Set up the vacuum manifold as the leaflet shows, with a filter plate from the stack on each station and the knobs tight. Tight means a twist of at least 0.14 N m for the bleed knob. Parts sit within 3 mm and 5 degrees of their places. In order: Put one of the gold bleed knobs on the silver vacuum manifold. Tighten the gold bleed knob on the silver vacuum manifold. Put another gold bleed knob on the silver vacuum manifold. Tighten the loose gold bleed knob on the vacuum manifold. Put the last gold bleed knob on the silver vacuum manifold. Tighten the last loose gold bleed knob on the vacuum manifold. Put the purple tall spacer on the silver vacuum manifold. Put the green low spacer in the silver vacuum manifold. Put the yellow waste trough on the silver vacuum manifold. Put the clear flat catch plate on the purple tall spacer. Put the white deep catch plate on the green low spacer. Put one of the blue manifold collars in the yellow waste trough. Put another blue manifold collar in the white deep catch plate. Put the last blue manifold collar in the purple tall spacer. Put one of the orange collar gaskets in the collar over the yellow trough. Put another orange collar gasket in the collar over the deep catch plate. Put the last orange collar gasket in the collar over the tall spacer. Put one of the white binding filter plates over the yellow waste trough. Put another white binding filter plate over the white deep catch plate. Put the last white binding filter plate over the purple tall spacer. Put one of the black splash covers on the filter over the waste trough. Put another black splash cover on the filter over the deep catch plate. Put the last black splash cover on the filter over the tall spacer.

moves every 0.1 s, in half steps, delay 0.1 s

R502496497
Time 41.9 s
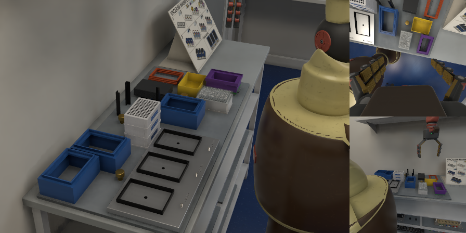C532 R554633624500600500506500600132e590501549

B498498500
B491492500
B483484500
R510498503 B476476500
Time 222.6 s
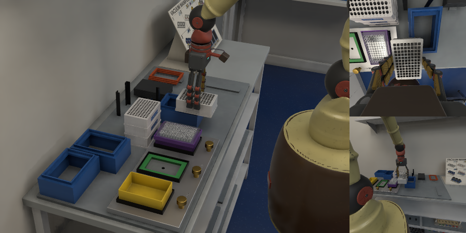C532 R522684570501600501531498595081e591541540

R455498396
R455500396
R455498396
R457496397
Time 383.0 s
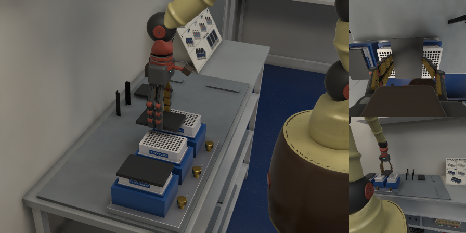C532 R495677530501600496530504595089e579544529

R511494432
R506494448496500500500
R503504467
R502512480
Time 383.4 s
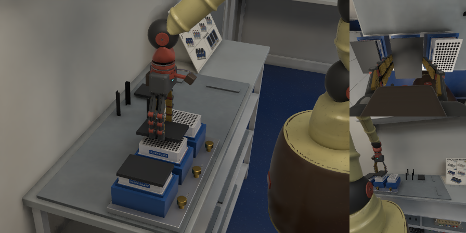C532 R496677518502600494530505595089e580544525

R502516492
R503510499
R503504502
hold
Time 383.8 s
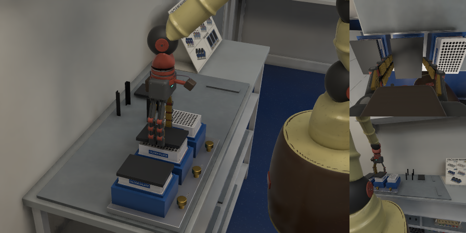C532 R497680517502600493530506595089e578545525

hold
Re484500500
hold
hold
hold
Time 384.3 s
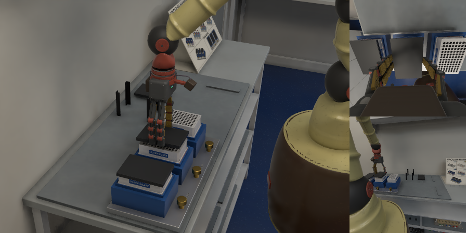C532 R497680517502600493530506595089e578545525

hold
hold
hold
R503498507
hold
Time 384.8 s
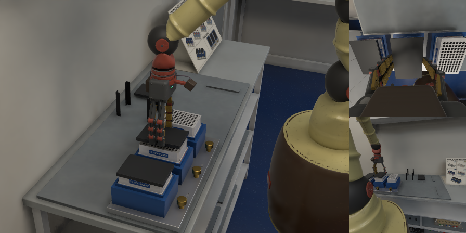C532 R497680517502600493530506595089e578545525

hold
hold
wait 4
R504500500
R505502499498500499500
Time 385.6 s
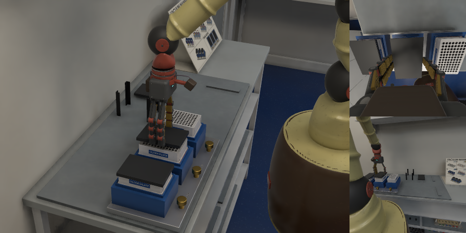C532 R497681517502600493530506595089e578545525

R503502499
R502502501
R502504501
R504506500
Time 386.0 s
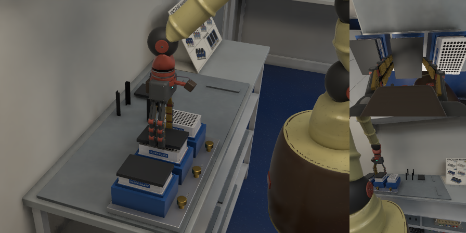C532 R497682517502600493530506595089e577545525

R504504500
R505504499
R503504499504500500500
R503504499506500501500
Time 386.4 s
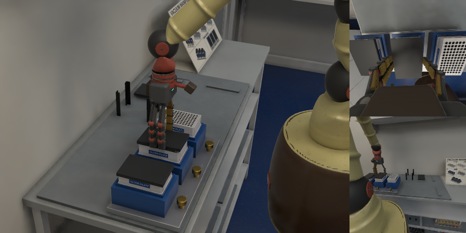C532 R497683516502600493530506595089e576546524

R503506499508500502500
R504506500505500503500
R503506502505500503500
R503504502503500502500
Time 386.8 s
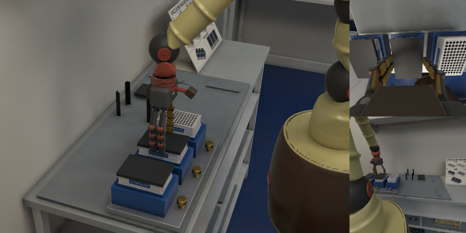C532 R497685516501600498530502595089e576546523

hold
hold
R502500504500500500500
hold
hold
